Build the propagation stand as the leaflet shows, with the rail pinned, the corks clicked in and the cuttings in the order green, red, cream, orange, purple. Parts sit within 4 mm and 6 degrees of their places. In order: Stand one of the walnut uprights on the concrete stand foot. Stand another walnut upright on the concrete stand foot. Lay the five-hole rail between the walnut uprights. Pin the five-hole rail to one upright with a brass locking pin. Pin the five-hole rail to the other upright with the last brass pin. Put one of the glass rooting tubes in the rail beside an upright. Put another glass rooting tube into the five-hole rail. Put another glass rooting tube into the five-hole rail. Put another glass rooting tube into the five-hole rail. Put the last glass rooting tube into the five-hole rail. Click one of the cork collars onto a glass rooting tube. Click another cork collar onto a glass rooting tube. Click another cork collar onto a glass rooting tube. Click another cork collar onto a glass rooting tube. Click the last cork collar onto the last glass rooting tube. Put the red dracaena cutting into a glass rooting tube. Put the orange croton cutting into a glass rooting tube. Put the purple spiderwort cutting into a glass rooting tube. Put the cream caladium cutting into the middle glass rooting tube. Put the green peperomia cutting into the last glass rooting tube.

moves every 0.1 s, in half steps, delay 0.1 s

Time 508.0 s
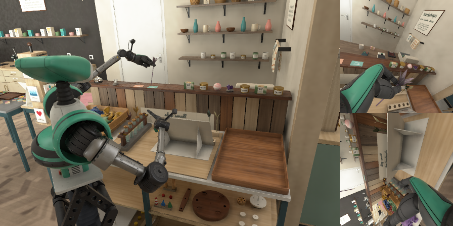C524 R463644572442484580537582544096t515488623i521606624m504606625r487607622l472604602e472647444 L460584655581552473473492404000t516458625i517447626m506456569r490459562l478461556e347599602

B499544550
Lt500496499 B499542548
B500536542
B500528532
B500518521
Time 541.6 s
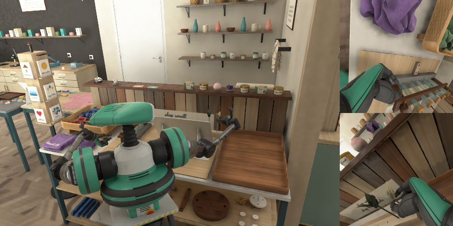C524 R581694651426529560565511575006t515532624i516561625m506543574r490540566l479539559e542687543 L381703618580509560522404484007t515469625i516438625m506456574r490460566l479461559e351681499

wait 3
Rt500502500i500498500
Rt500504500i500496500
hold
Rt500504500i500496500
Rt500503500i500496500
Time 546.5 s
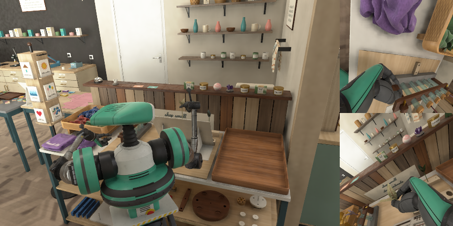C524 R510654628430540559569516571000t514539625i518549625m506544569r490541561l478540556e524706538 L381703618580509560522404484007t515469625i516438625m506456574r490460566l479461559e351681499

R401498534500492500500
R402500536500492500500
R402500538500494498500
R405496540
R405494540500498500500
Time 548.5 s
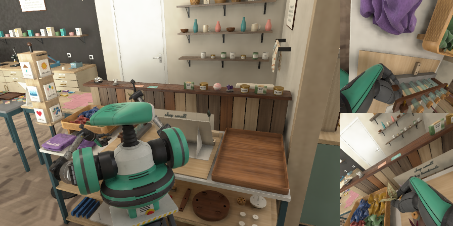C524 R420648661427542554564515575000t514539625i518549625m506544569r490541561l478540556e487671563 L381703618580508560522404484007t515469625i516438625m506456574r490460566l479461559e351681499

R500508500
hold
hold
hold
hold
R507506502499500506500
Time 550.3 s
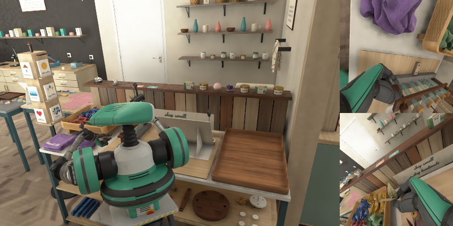C524 R421653661425539553563518575000t514539625i518549625m506544569r490541561l478540556e489676562 L381703618580508560522404484007t515469625i516438625m506456574r490460566l479461559e351681499

R500506500
R500506500
R500508500
R500510498
R500512498
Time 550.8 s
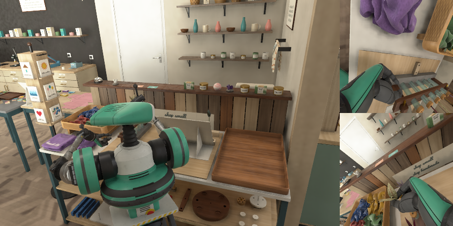C524 R421655661425539553563519575000t514539625i518549625m506544569r490541561l478540556e489677561 L381703618580508560522404484007t515469625i516438625m506456574r490460566l479461559e351681499

R498512500
R498510500
R498506499
hold
hold
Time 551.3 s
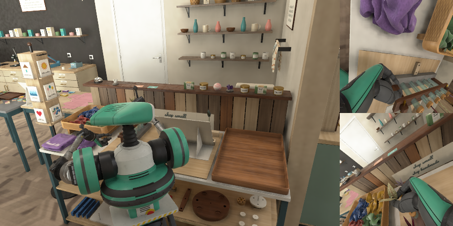C524 R421657661425539553563518575000t514539625i518549625m506544569r490541561l478540556e489679561 L381703618580508560522404484007t515469625i516438625m506456574r490460566l479461559e351681499

hold
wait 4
R502512500498502500500
R502528501497504503500
R503536503497506503500
R503536503497506503500
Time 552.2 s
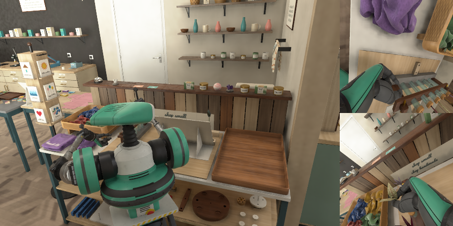C524 R421662661426539555565521573000t514539625i518549625m506544569r490541561l478540556e489681560 L381703618580509560522404484007t515469625i516438625m506456574r490460566l479461559e351681499

R503534503495504505500
R505532503495502505500
R503534503495500503500e510508498
R501530504496496501500
R500518502
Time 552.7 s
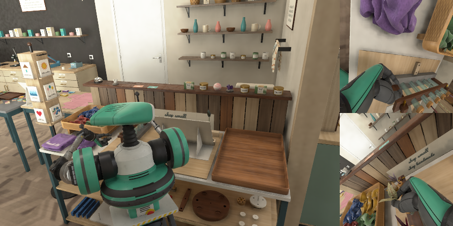C524 R422672663425539554565526572000t514539625i518549625m506544569r490541561l478540556e490684559 L381703618580509560522404484007t515469625i516438625m506456574r490460566l479461559e351681499

hold
hold
hold
R500506498500494500500
R498514499500490500500
R500518498502490500500
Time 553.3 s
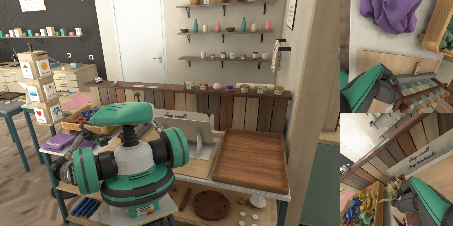C524 R422673662423539551562526574000t514539625i518549625m506544569r490541561l478540556e491685559 L381703618580508560522404484007t515469625i516438625m506456574r490460566l479461559e351681499

R499516496504492499500
R499516496504496499500
R497516497504498499500
R495516497501500496500
R496516499501502494500
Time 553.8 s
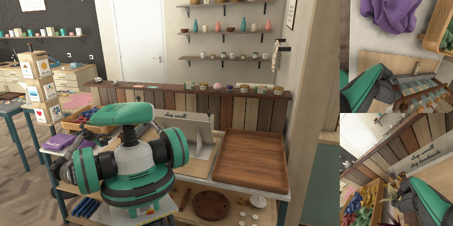C524 R421678662421538548559523578000t514539625i518549625m506544569r490541561l478540556e493687557 L381703618580508560522404484007t515469625i516438625m506456574r490460566l479461559e351681499

R496516499502504493500
R495516497502506493500
R495516497502508493500
R495514497503508495500
R498508499503504497500
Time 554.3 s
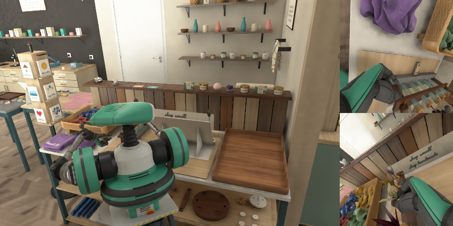C524 R420682661426542552563518575000t514539625i518549625m506544569r490541561l478540556e491689556 L381703618580509560522404484007t515469625i516438625m506456574r490460566l479461559e351681499

hold
hold
hold
R500498500500500498500
R502500500
R500502500
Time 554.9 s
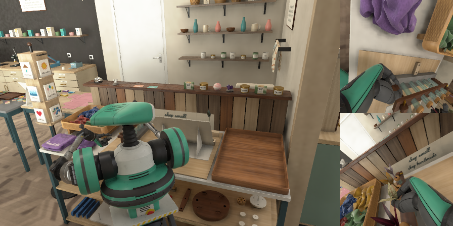C524 R420684661427543554565516574000t514539625i518549625m506544569r490541561l478540556e491689556 L381703618580508560522404484007t515469625i516438625m506456574r490460566l479461559e351681499

R500504500
R500506500
R502510500
R502508500
R502506500
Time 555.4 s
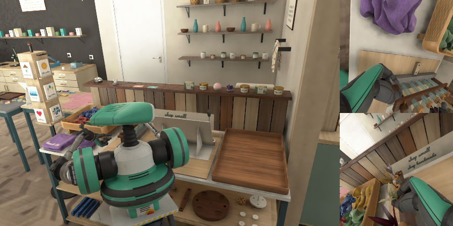C524 R420685661428543554565516574000t514539625i518549625m506544569r490541561l478540556e491690556 L381703618580508560522404484007t515469625i516438625m506456574r490460566l479461559e351681499

R500508500i500496499
R500508500t501507498
hold
R500500500i500497499
Rt501507498
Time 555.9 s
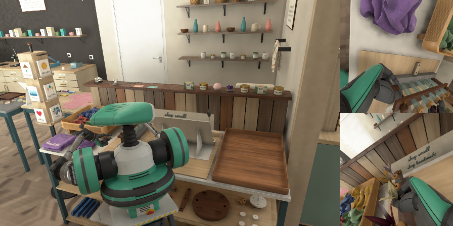C524 R420687662428543554565516574000t514540625i517550625m506544569r490541561l478540556e491690555 L381703618580508560522404484007t515469625i516438625m506456574r490460566l479461559e351681499

Ri501495498
Ri501494498
Ri501496499
hold
hold
Rt502503499i500499499m500500501r500500501
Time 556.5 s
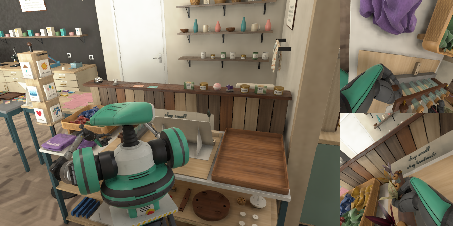C524 R420687662428543554565516574000t514540625i517551626m506544569r490541561l478540556e491690555 L381703618580508560522404484007t515469625i516438625m506456574r490460566l479461559e351681499

Rt502496500i499506500m500500503r500500502l500500502
Rt501492499i497514501m500500505l501499503
Rt501493499i498512500r500500502
Rt500495500i499508499r500500502l500500502
Ri500502499l500500501
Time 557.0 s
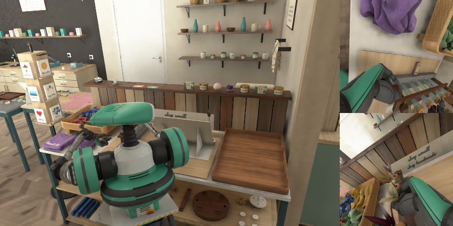C524 R420687662428543554565516574004t515533624i515561626m506544574r490541564l479539559e491690555 L381703618580508560522404484007t515469625i516438625m506456574r490460566l479461559e351681499

Rr500500501
Rr500499501
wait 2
R503496495
R504494493
R506496492
R505498495
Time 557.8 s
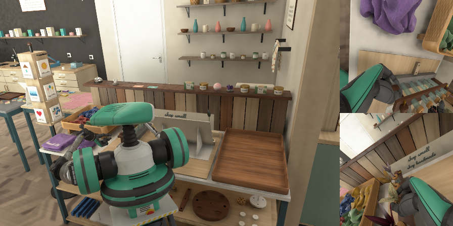C524 R420687661428543554565516574006t515532625i515562625m506544574r490540566l479539560e491691555 L381703618580508560522404484007t515469625i516438625m506456574r490460566l479461559e351681499

hold
R501498498
hold
R500498500
hold
Rt500504500i500497500
Rt500506500i500495500
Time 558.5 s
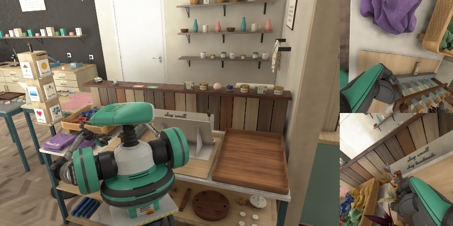C524 R421686660428543554565516574006t515532625i515562625m506544574r490540566l479539560e492691555 L381703618580508560522404484007t515469625i516438625m506456574r490460566l479461559e351681499

hold
Rt500505500i501495500
Rt500505500i501495500
Rt500505500i501495500
Rt500503499i500497499
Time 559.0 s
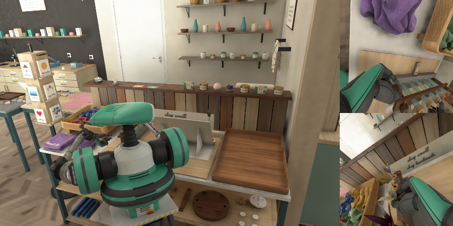C524 R421686660428543554565516574000t515539625i516555626m506544574r490540566l479539560e492691555 L381703618580508560522404484007t515469625i516438625m506456574r490460566l479461559e351681499

Rm500500499r500500499l500500499
Rm500500498r500500498
Rt500503499i500498499l500500498
Rm500500498
Rr500501499
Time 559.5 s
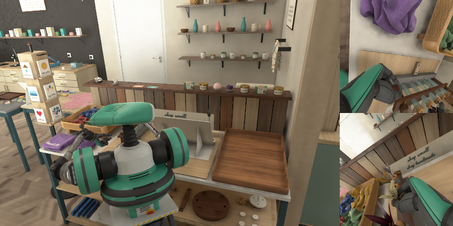C524 R421686660428543554565516574000t515541624i516553625m507544573r490540564l478539558e492691555 L381703618580508560522404484007t515469625i516438625m506456574r490460566l479461559e351681499

R500496500500500498500
R498492500499500494500i500498500
R497490503498500492500
R495492503496500493500
R495496503496500493500
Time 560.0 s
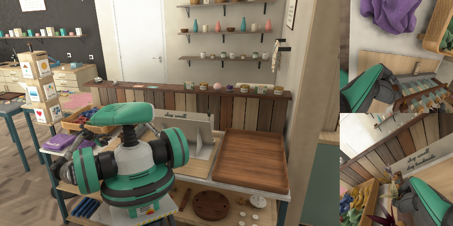C524 R421685661429546554565514574000t515541624i516553626m507544572r490541563l478539557e491690556 L381703618580508560522404484007t515469625i516438625m506456574r490460566l479461559e351681499

R496496501498500492500
hold
R500498500500500498500
hold
hold
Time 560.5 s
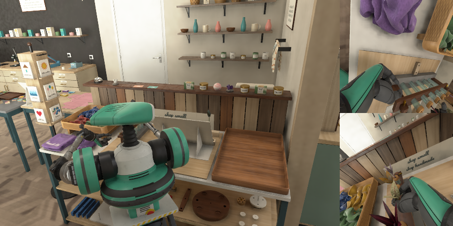C524 R420685661432550553566512574000t515541624i516553626m507544572r490541563l478539557e489687557 L381703618580508560522404484007t515469625i516438625m506456574r490460566l479461559e351681499

hold
R502500500500500502500t500501500
R502502501501500504500t500497500i500502500m500500501r500500501l501500501
R504506501501500506500t500493500i499506500m500500502r500500502l501500502
R506508499502500508500t500492500i499507500m500500503
R506508499504500507500t500494500r500500502
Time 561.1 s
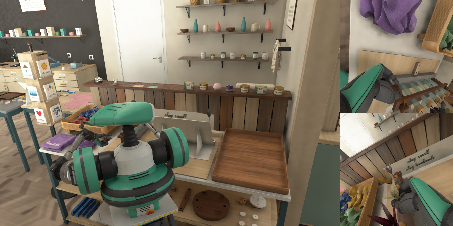C524 R421686661429547553565514574000t515536624i516558625m507544573r490541565l479539559e490689556 L381703618580508560522404484007t515469625i516438625m506456574r490460566l479461559e351681499

R504506499
R502502500500500502500
hold
R500500498
hold
Rt500502500i500497500
Rt500505500i500495500
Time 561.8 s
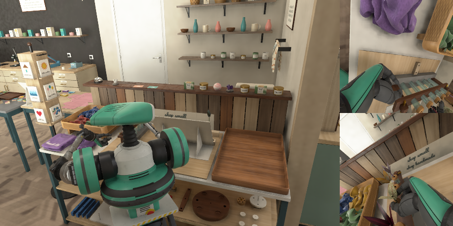C524 R421687661429545554565515574004t515533624i516560626m507544575r490541566l479539559e491690556 L381703618580508560522404484007t515469625i516438625m506456574r490460566l479461559e351681499

Ri501495500
Rt500504500i501494500
Rt500504500i501494499
Rt500504500
Rt500504500
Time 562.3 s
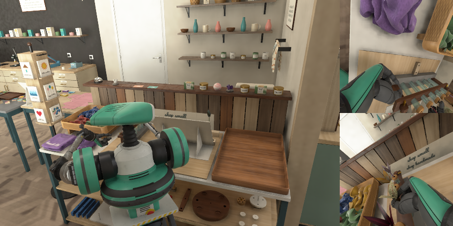C524 R421687661429545553565515574000t515539624i517552625m507544575r490541566l479539559e491690556 L381703618580508560522404484007t515469625i516438625m506456574r490460566l479461559e351681499

Rt500501499m500500499
Rt500503499i500497499m500500498r500500498l500500498
Ri500495499m500500497r500500497
Rm500500497l500500498
Rm500500497r500500497l500501498
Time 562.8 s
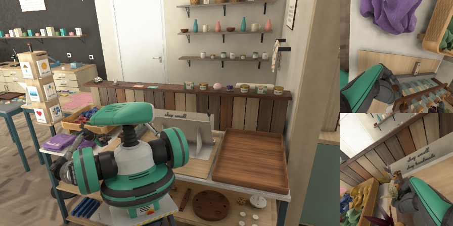C524 R421687661429545553565515574000t515540624i517551625m507544572r490541564l479539558e491690556 L381703618580508560522404484007t515469625i516438625m506456574r490460566l479461559e351681499

R502500500t501504499i501496499
R503500497
R505500497m500500499
R505500497t500505499
Re509498502
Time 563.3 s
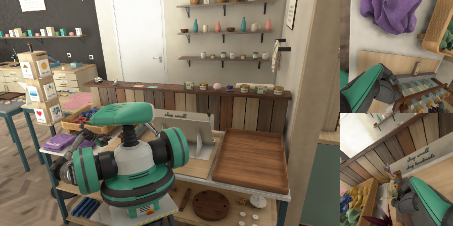C524 R422687661429545554565515574000t515539625i517550625m507544569r490541562l478540556e492691555 L381703618580508560522404484007t515469625i516438625m506456574r490460566l479461559e351681499

hold
hold
hold
hold
R498498500
R494498501500500498500
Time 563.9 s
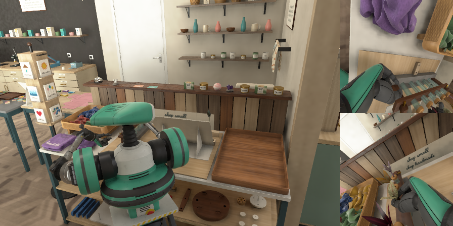C524 R422687661429545553565515574000t515540625i517550625m507544569r490541562l478540556e493690556 L381703618580508560522404484007t515469625i516438625m506456574r490460566l479461559e351681499

R492496502
R492494502500500498500
R492492502500500498500
R492492502500500498500
R496494501
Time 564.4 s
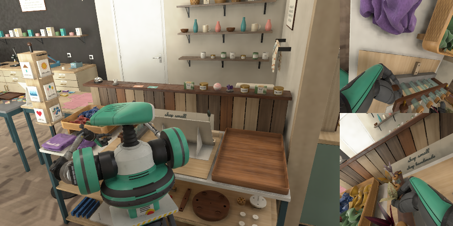C524 R420686661430547553565514574000t515540625i517550625m507544569r490541562l478540556e490688557 L381703618580508560522404484007t515469625i516438625m506456574r490460566l479461559e351681499

hold
hold
R502498500496500501500
R500498502494500501500
R500498502492500500500
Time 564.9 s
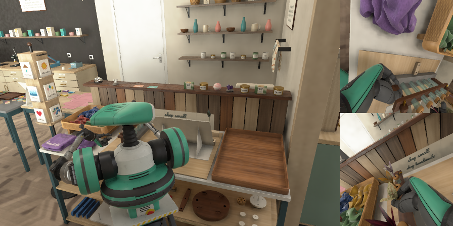C524 R420685662429548552565516574000t515540625i517550625m507544569r490541562l478540556e490687557 L381703618580508560522404484007t515469625i516438625m506456574r490460566l479461559e351681499

R502498501492500500500
hold
R500498500498500500500
hold
Rt502505498
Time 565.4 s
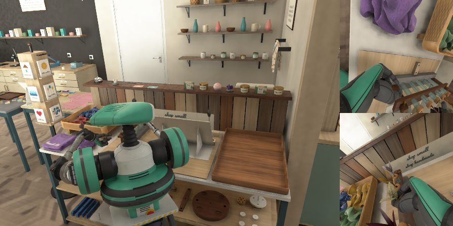C524 R420685662429550550565520573000t515540625i517550625m507544569r490541562l478540556e489686558 L381703618580508560522404484007t515469625i516438625m506456574r490460566l479461559e351681499

hold
hold
R500498500498500499500
R500500500495502497500t500504499
hold
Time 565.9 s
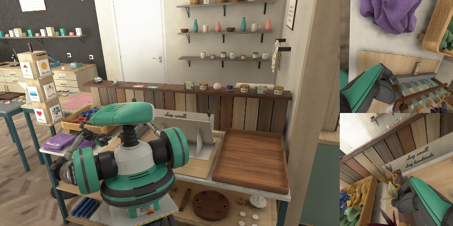C524 R420685662430551550566520573000t515540624i517550625m507544569r490541562l478540556e488685558 L381703618580509560522404484007t515469625i516438625m506456574r490460566l479461559e351681499

R498502499
R500506498i500496499
R500506500
R500506500
R500504500
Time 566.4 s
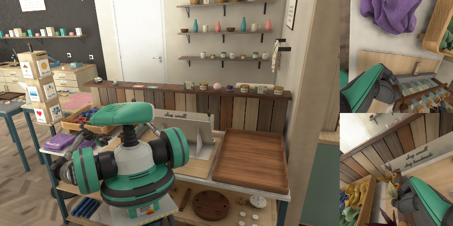C524 R419687662430552550566520572000t515540624i517550625m507544569r490541562l478540556e488685558 L381703618580509560522404484007t515469625i516438625m506456574r490460566l479461559e351681499

hold
R502500500
hold
hold
Rt500503499i500499499m500500501r500500501
R502498500t500501500i500501500m500500503r500500502l500500502
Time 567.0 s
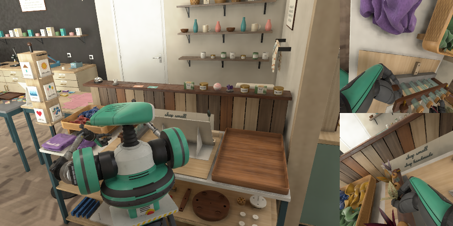C524 R420687662430552550566520572000t515540624i517550625m507544569r490541562l478540556e488685558 L381703618580508560522404484007t515469625i516438625m506456574r490460566l479461559e351681499

R504498499t500497500i499505500m500500504
R507496496t501492500i499509500r500500502
R507496496t501494500m500500502r500500502l500500501
Rt500496500
R502498500r500500502
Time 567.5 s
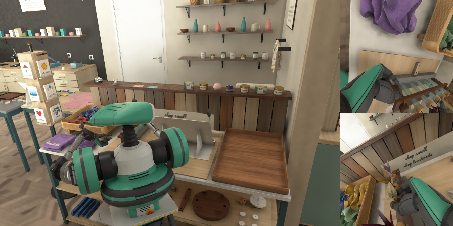C524 R421686661430552550566520572003t515533625i516559625m507544574r490541565l478540558e489686558 L381703618580508560522404484007t515469625i516438625m506456574r490460566l479461559e351681499

Rl501499501
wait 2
R503498497
R505496495
R503498495
hold
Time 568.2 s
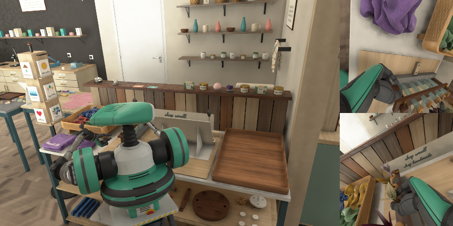C524 R422686661430552550566520572003t515533624i516560625m507544574r490540566l479539559e490686557 L381703618580508560522404484007t515469625i516438625m506456574r490460566l479461559e351681499

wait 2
Rt500505500i500496500
hold
Rt500505500i500496500
Rt500505500i500495500
Rt500505500
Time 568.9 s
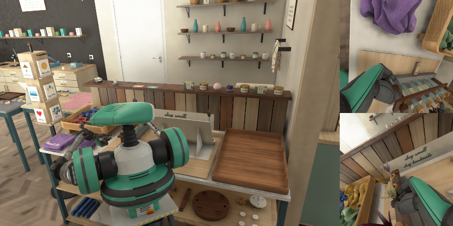C524 R422686661430552550566520572000t515538625i516556625m507544574r490540566l479539559e490687557 L381703618580508560522404484007t515469625i516438625m506456574r490460566l479461559e351681499

Rt500501500
Rt501504498i501496498m500500499r500500499l500500499
Rm500500498r500500497l500500498
Rt501507498i501495499m500500497
Rt500506499m500500497r500500497l500501498
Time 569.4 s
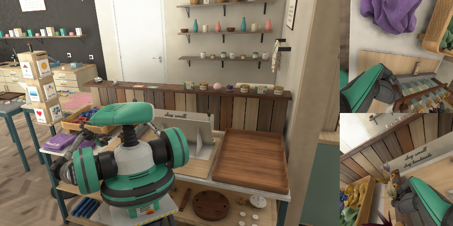C524 R422686661430552550566520572000t515540624i516555626m507544572r490540564l479539558e490687557 L381703618580508560522404484007t515469625i516438625m506456574r490460566l479461559e351681499

hold
R500498500
R496498501501500498500
R494496499
R494492499
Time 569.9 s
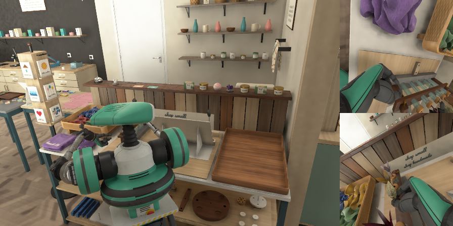C524 R421686661431552550566519572000t515540625i516554626m507544570r490540563l478540557e489686557 L381703618580509560522404484007t515469625i516438625m506456574r490460566l479461559e351681499

R496492499
R498496500501500498500
R498498500
hold
hold
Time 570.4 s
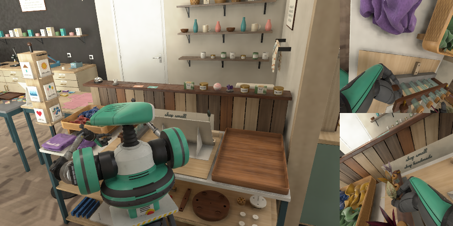C524 R420685661432553550567518572000t515540625i516554626m507544570r490540563l478540557e488685558 L381703618580508560522404484007t515469625i516438625m506456574r490460566l479461559e351681499

hold
R501498498504500499500
R501498496505500497500
R501500496505500497500
R501500498507500496500
R501500498505500497500
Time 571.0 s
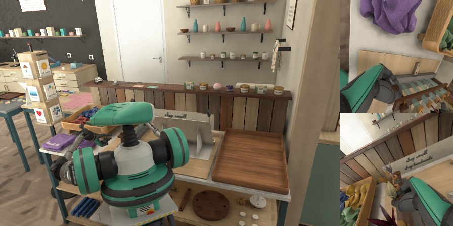C524 R420685660432552552567514573000t515540625i516554626m507544570r490540563l478540557e489686557 L381703618580508560522404484007t515469625i516438625m506456574r490460566l479461559e351681499

Rt502505499m500500499r500501499l501500499
R500498500501500498500
hold
R500498500500500500500
hold
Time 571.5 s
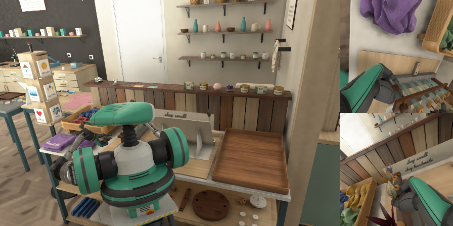C524 R420685660434552553567511573000t515540625i516555626m507544569r490541562l479540556e489687557 L381703618580508560522404484007t515469625i516438625m506456574r490460566l479461559e351681499

hold
R500498498501500498500
R500498498503500495500
R500498498504500493500
R501500498505500495500
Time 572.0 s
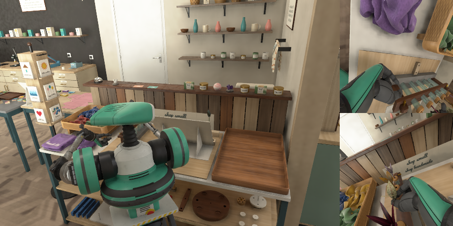C524 R420685660435553554567508573000t516540625i516555626m507544569r490541562l479540556e489687557 L381703618580508560522404484007t515469625i516438625m506456574r490460566l479461559e351681499

R501502498
R502504500
R500502500
R500502500
hold
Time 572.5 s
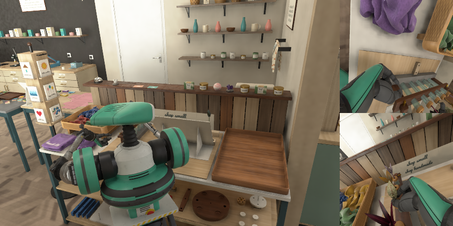C524 R421686660436553555568506573000t516541625i517554626m507544569r490541562l479540556e490688557 L381703618580508560522404484007t515469625i516438625m506456574r490460566l479461559e351681499

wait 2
R498500499
R496500499
R496500499
R498500499
hold
